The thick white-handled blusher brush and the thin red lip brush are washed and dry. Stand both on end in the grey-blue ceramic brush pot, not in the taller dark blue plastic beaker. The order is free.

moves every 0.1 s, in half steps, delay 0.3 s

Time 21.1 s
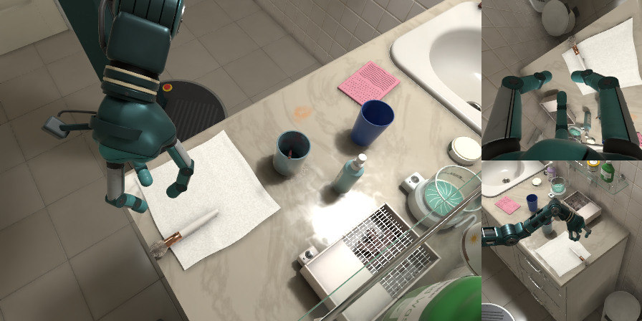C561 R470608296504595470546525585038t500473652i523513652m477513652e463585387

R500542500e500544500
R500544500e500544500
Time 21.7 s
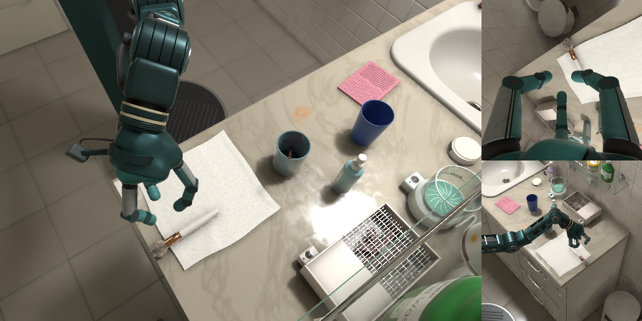C561 R470623296504595470546525585038t500473652i524514652m477514652e463600387

R500546502e500546500
R500542500e500544500
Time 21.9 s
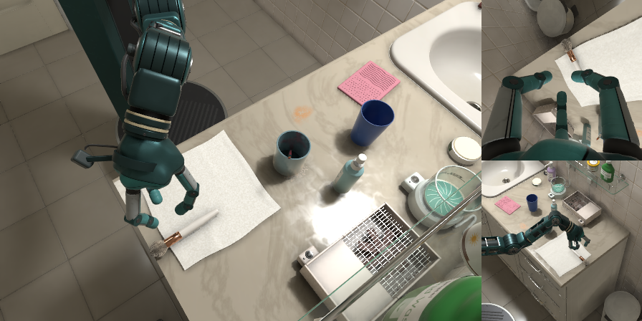C561 R470627296504595469546525585038t500473652i524514652m477514652e463604387

R500544500e500544500
R500540500e500542500
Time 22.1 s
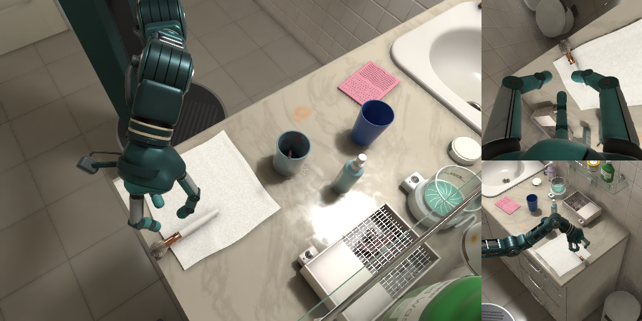C561 R470632296504595470546525585038t500473652i524514652m477514652e463609387

R500532502e500538498
R500520502e500526498
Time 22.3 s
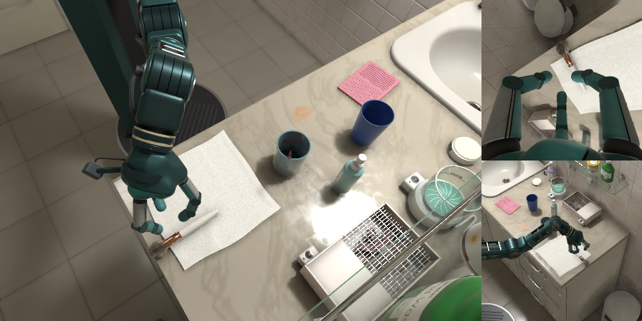C561 R470636296504595470546525585038t500473652i524514652m477514652e463614387

hold
hold
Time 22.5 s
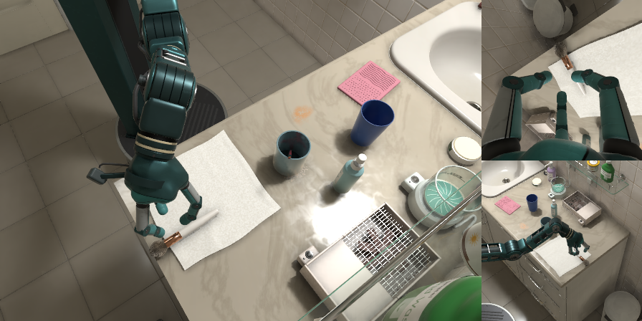C561 R470641296504595470546525585038t500473652i524514652m477514652e463618387

R500500500
hold
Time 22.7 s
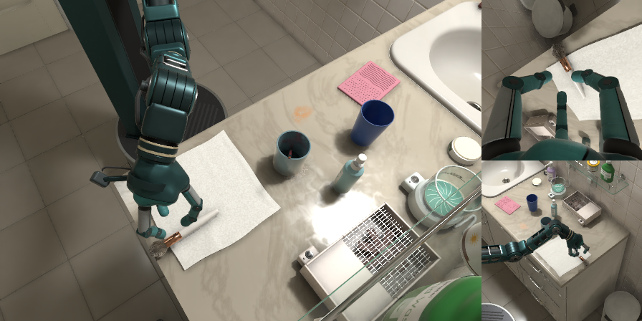C561 R470643296504595470546525585038t500473652i524514652m477514652e463621387

hold
hold
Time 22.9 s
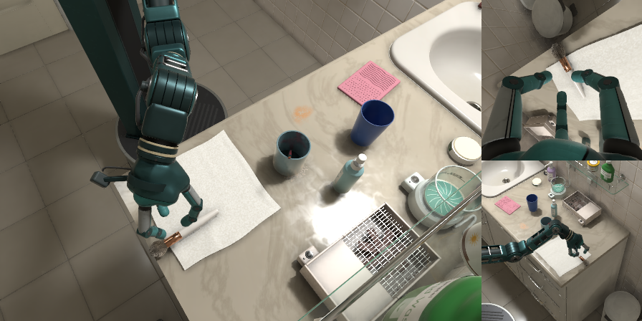C561 R470643296504595470546525585038t500473652i524514652m477514652e463621387

hold
hold
R498516496
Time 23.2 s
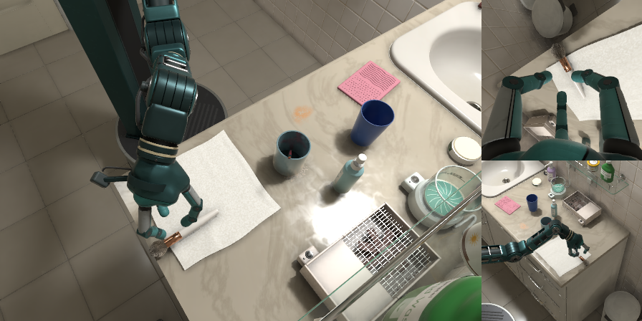C561 R470643296504595470546525585038t500473652i524514652m477514652e463621387

R494532490
R492552484
R492560480
R494558482
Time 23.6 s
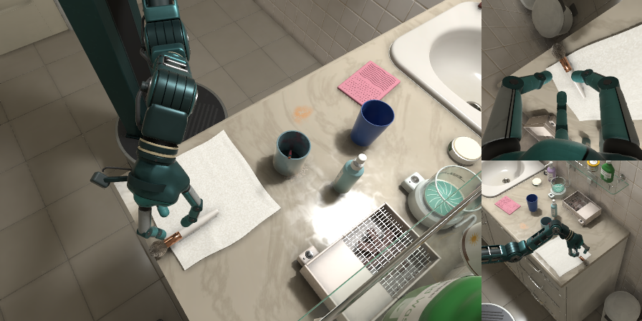C561 R470645295504595470546525585038t500473652i524514652m476514652e463622387

R496544486
R500530490
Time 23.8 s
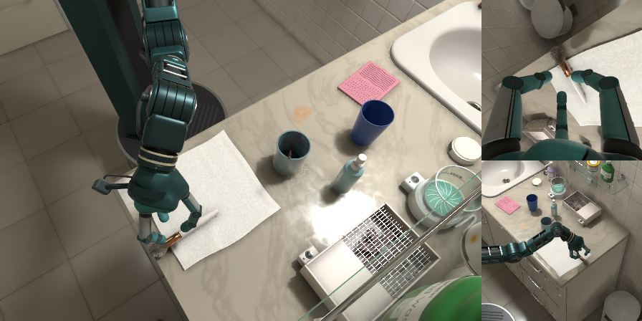C561 R469649294504595470546525585038t500473652i524514652m476514652e462622387

R500518494
R502508496
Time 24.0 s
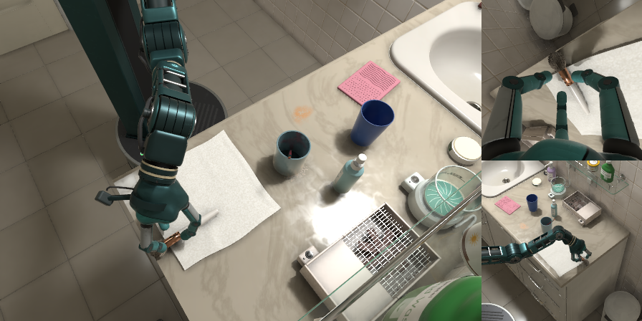C561 R468655292504595470546525585038t500473652i524514652m476514652e462622387

hold
hold
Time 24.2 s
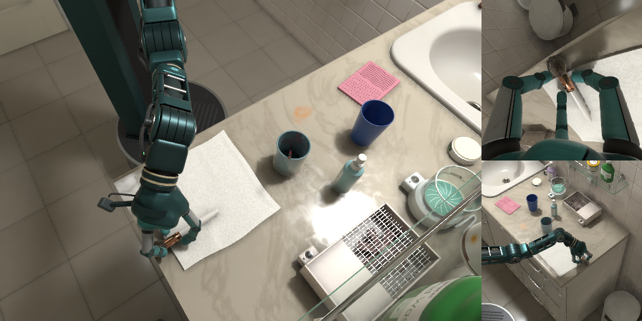C561 R468659291504595470546525585038t500473652i524514652m476514652e462622387

Ri501501501
hold
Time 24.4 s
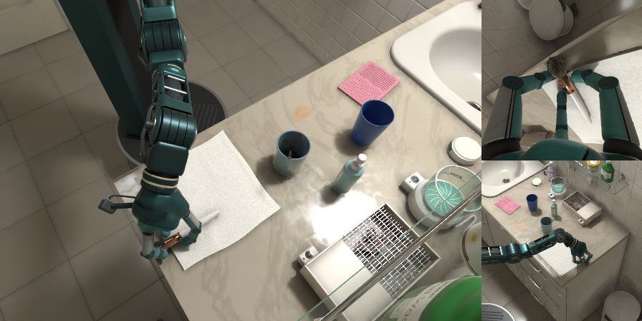C561 R468659290504595469546525585037t500473652i523513652m476514652e462621387

hold
Rt500502500i500500501m502499500
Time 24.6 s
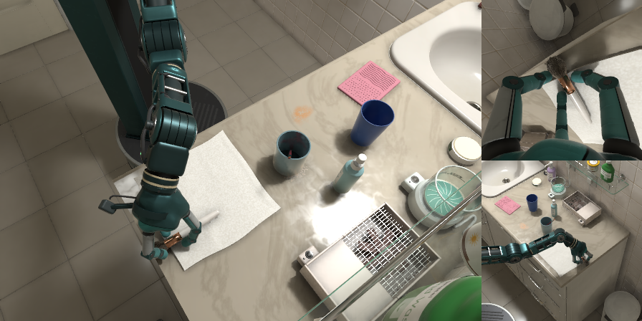C561 R468659290504595469546526585037t500473652i523513652m476514652e462621386

Rt500507500i495497501m507496500
Rt500511500i491495500m510494500
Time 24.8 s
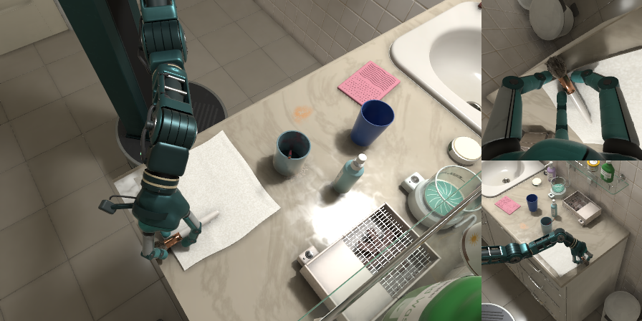C561 R468659290504595469546526585037t500473652i523513652m476514652e462621386

Rt500511500i491495500m510494500
Rt500502499i497498499m503498499
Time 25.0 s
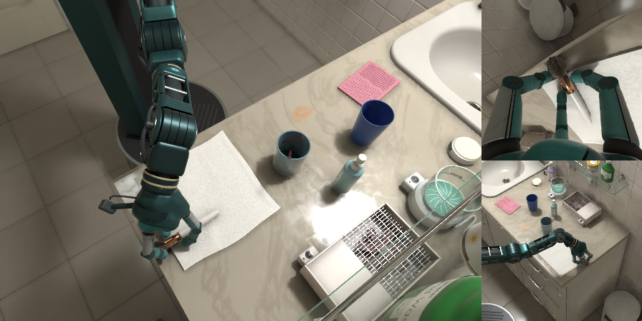C561 R468659290504595469546526585037t500473652i523513652m477514652e462621386

Rt500507497i488493495m510494495
R500506500t500511495i481489491m517490491
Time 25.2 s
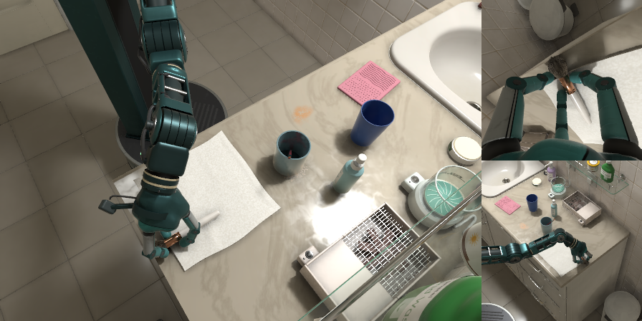C561 R468659290504595469546526585027t500478652i519511652m481511652e462621386

Rt500513495i480488490m518489490
hold
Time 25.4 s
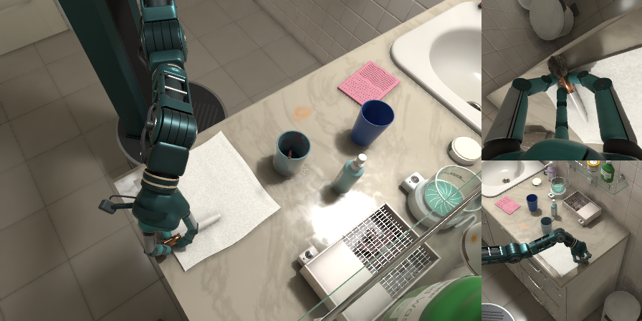C561 R468659290504595469546526585021t500483652i519511653m483510653e462621386

hold
Rm512493493
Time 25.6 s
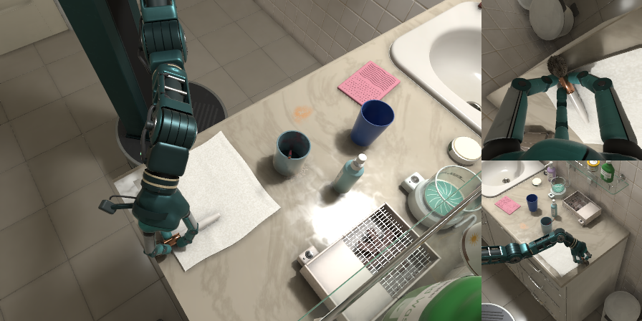C561 R468659290504595469546526585015t500489650i518510653m487508652e462621386

hold
R500504502
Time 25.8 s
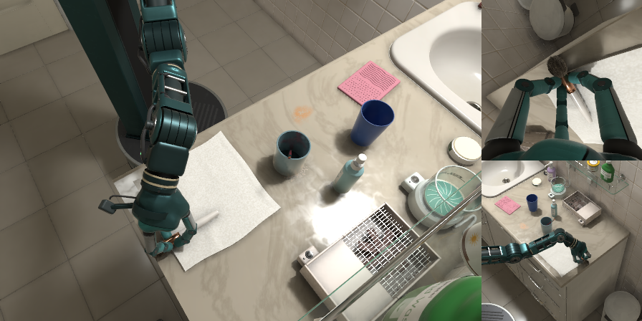C561 R468659290504595469546526585012t500491649i518511653m490506650e462621386

R502496502500498500500
R506484502498496502500
R516466504494494506500t500504498i481489491m509495495
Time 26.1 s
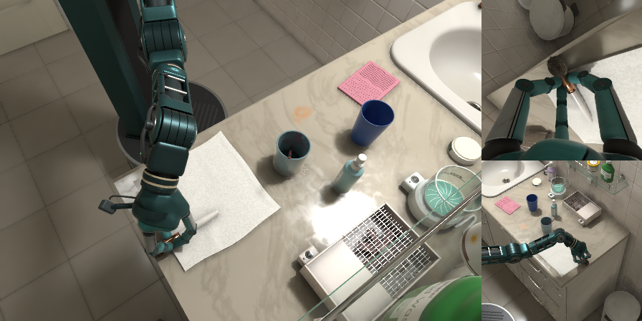C561 R468659290504595469546526585012t500491649i519511653m490506650e462621386

R528448508488490510500t500502499i484491492m507496496
R546436516482482514500
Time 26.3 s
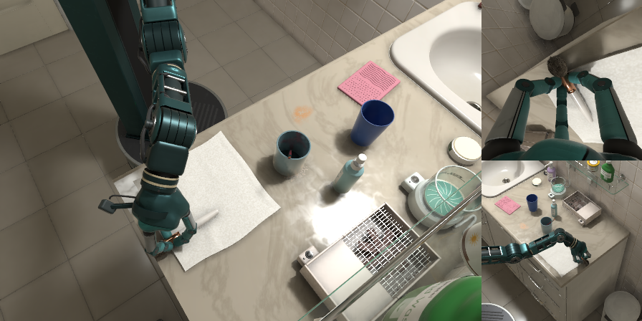C561 R468659290504595469546526585011t500491649i519511653m490506650e462622387

R564430524474476520500
R576426530468472524500t500503498i482490491m509495495
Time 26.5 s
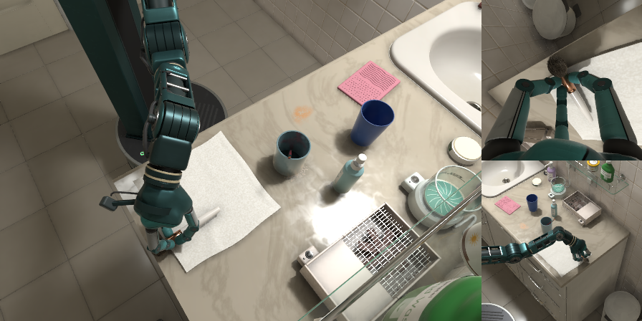C561 R470655291502594467543529586012t500491649i519511654m490506650e463622387

R582428536466472526500t500504498i480489490m510494494
R584430544464472526500t500506497i479488489m512493493
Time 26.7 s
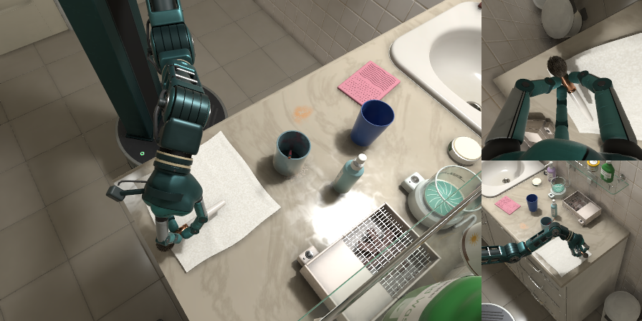C561 R475647292500592460535538586012t500491649i519511654m490506650e465625389

R584434548462472526500
R582438554460474526500
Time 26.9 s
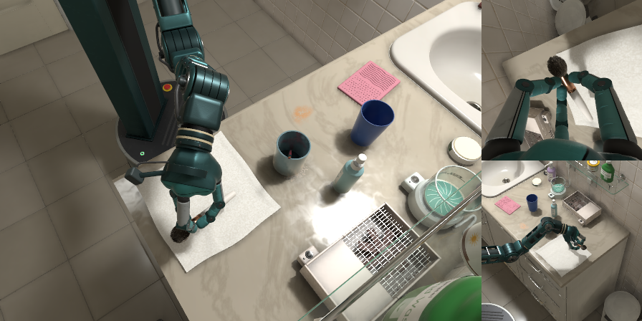C561 R486638296496584446519554582012t500491649i519511654m490506650e472633395

R582440560458476524500m511494493
R580444566458476524500
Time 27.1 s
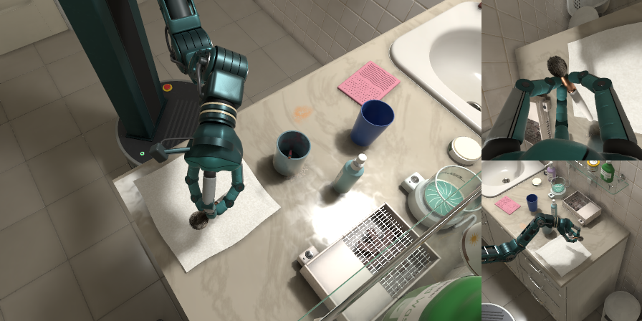C561 R492632300495578438509563577011t500491649i519511654m491505650e474636397

R576448570458478522500
R572454576456480520500
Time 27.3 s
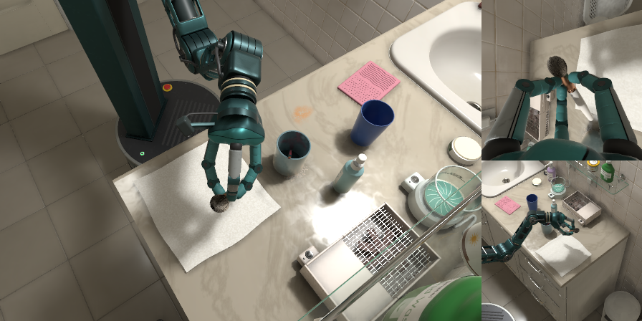C561 R501625305494567426496574567011t500491649i519511654m491505650e478641403

R568458580456484520500
R560470578458486516500
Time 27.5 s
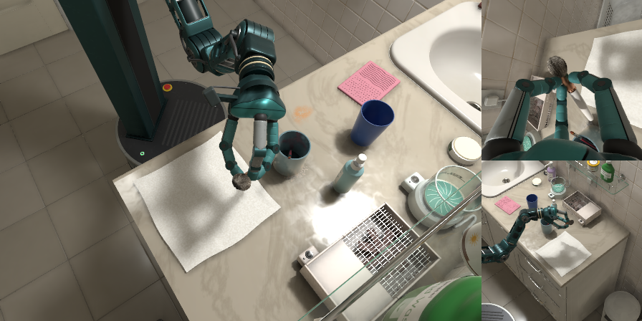C561 R509619312495555416484582555011t500491649i519511654m491505650e482646409

R548482570464488514500
R532500552474492510500
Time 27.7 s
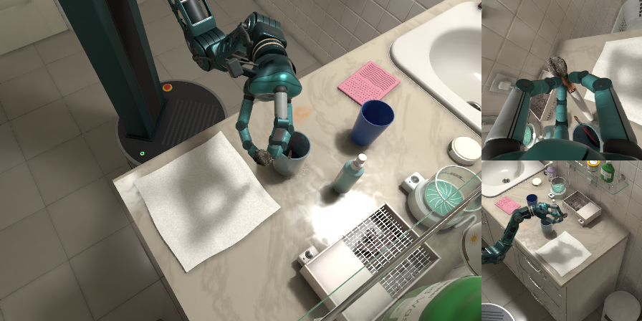C561 R516614320498541409475588540011t500491649i519511654m491505650e484651415

R518510530484496506500
R508512514t500503498i481489491m509495495
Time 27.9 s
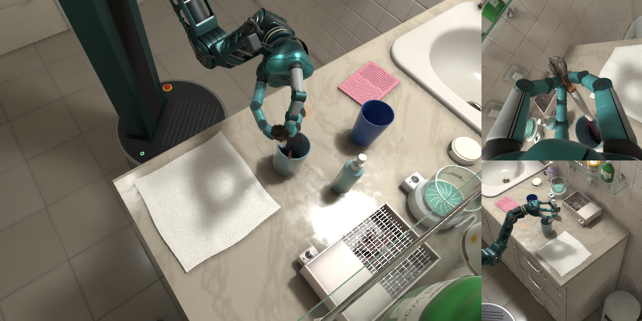C561 R522611328501527404468591525011t500491649i519511654m491505650e485656422

R504508504t500502499i484490492m506497496
hold
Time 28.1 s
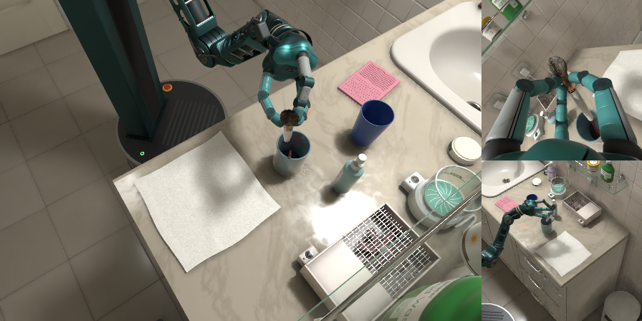C561 R525611333502519402464592517011t500491649i519511654m491505650e484659427

hold
hold
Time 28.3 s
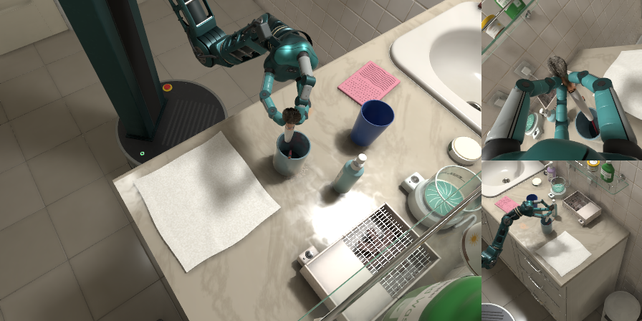C561 R526612334502517401464592515011t500491649i519511654m491505650e483661429

R500514502
R502532504
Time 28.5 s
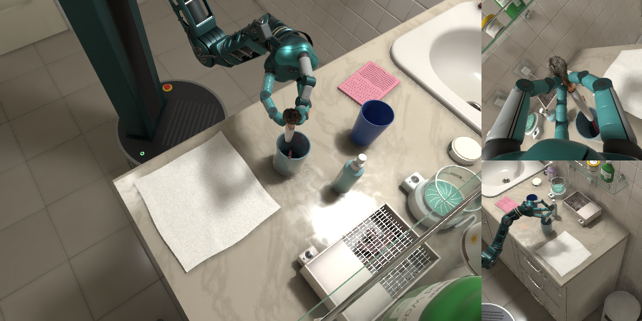C561 R526612334502517401464592515011t500491649i519511654m491505650e483661429

R506548508
R506558508
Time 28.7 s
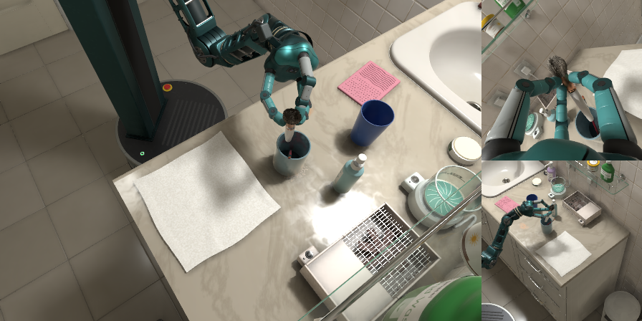C561 R526612334502517401464592515011t500491649i519511654m491505650e483661429

R506564508
R504564508
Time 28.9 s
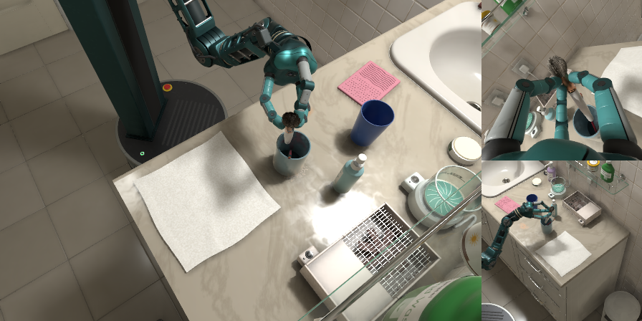C561 R527618335502517402464592515011t500491649i519511654m491505650e481663431

R504554508
R502542506
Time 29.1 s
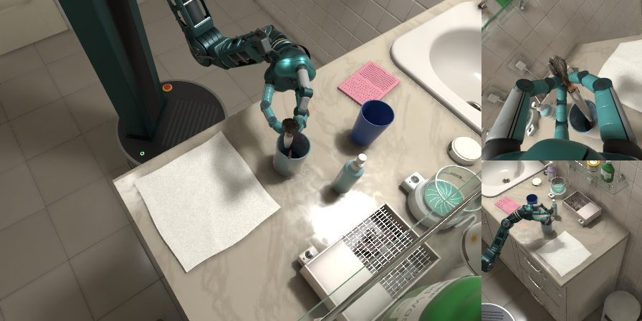C561 R527622335502517402464592515011t500491649i519511654m491505650e480664433

R502530504
R502518502
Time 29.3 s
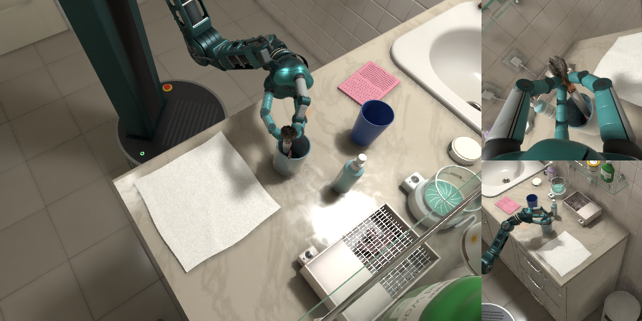C561 R528630336502517402464592515011t500491649i519511654m491505650e477667436

R500508502
hold
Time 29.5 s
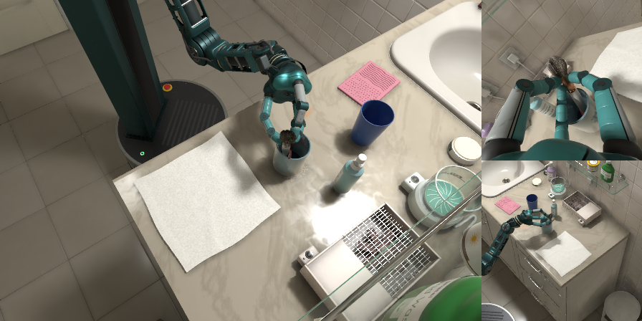C561 R528633337502517401464592515011t500491649i519511654m491505650e477667437

R500500500
hold
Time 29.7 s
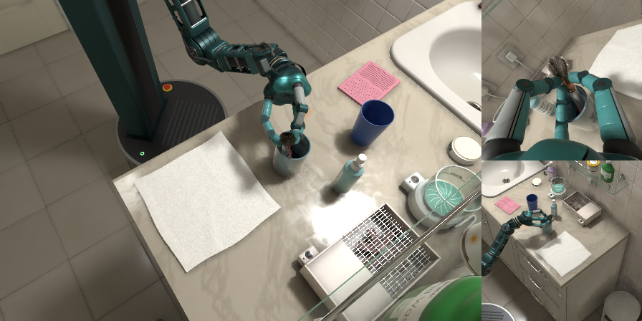C561 R528634337502517401464592515011t500491649i519511654m491505650e476668437

Rt500501499i487492494m505498497
Rt500500499i496497498m502499499
R498500498t500499500i501500500m499500500
R498498496t500499500m499501500
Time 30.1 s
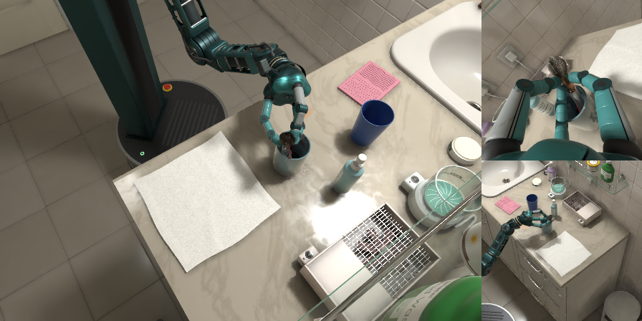C561 R528634337502517402464592515011t500491649i519511654m491505650e476668438

R498496496t500498501i501501500m498501500
R498492498t500497500i502501499m497502500
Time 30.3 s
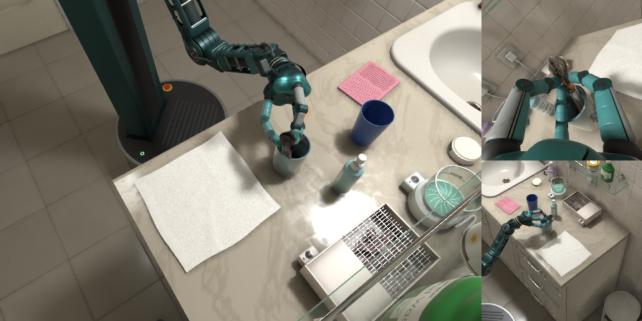C561 R528634337502517402464592515012t500491649i519511654m491505650e476668438

R500492500498500500500t500492501i504502499m494504501
R500494500t500488502i504502499m491505502
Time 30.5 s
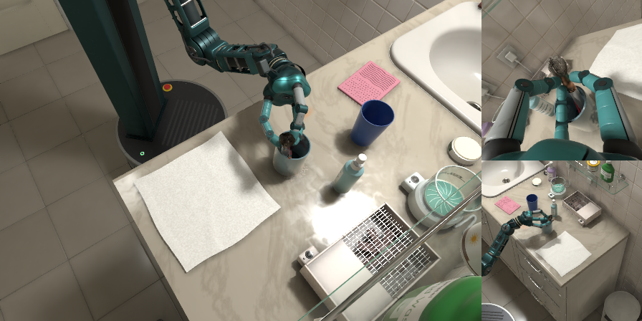C561 R528634336502517402464592515013t500490649i521512654m490506650e476668437

R500496502t500489502i502501499m491505502
R500494510t500492502i499500500
